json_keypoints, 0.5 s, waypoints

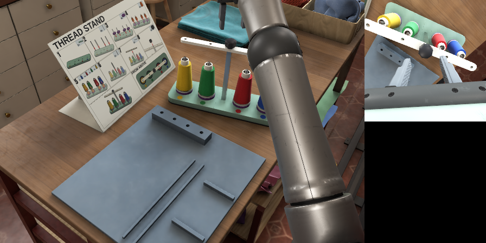R 517 -483 298, 0 0 -100, -71 -70 0, 52. Base. Camera 103 335 762, 42 -60 -68, -81 -59 1
{"arm": {"points": [517.2, -482.5, 417.8, 542.7, -457.2, 297.8, 491.6, -508.0, 297.8]}, "base": [0.0, 0.0, 0.000]}

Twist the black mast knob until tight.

{"done": true}
